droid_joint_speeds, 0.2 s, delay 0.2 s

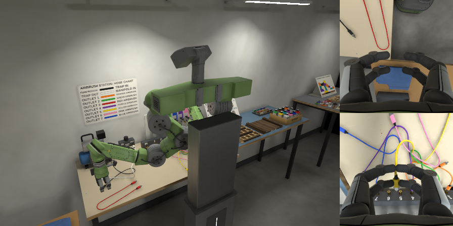R joints 13 -11 55 73 108 161 5, 467 -285 155, -1 0 -100, -1 100 0, 0, tips 19 -7 131, 18 6 131, -18 12 129, -18 -12 130. L joints 71 -47 93 67 61 -149 -6, 183 500 193, 0 0 -100, -100 -7 0, 26, tips 18 21 131, 18 -21 131, -18 -21 130, -18 21 131. Torso joints 835. Base. Camera -752 576 982, 81 -43 -39, -48 -88 -3

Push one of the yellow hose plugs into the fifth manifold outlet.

[-0.06, 0.51, -0.79, 0.00, 0.57, -0.69, 0.67, 1.00, 0.001, 0.008, -0.002, 0.000, 0.000, 0.000, 0.000, -0.007, 0.001, 0.000, 0.000, 0.000, 0.00, 0.00, 0.00, 0.00, 0.00, 0.00, 0.00, 0.80, 0.000, 0.000, 0.000, 0.000, 0.000, 0.000, 0.000, 0.000, 0.000, 0.000, 0.000, 0.000, 0.000, 0.000, 0.000, 0.00]
